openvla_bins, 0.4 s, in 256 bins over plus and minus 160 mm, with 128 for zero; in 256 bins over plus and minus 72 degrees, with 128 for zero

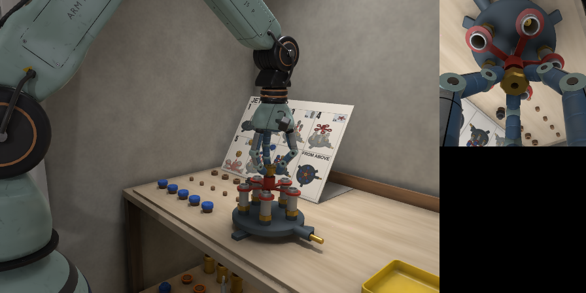R 117 48 771, -1 97 23, -91 -10 39, 25, tips 0 -19 146, 19 11 146, -17 11 146. Camera 379, 0 -97 -23

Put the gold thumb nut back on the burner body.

128 129 126 127 210 146 18 128 128 128 128 128 128 128 128 128
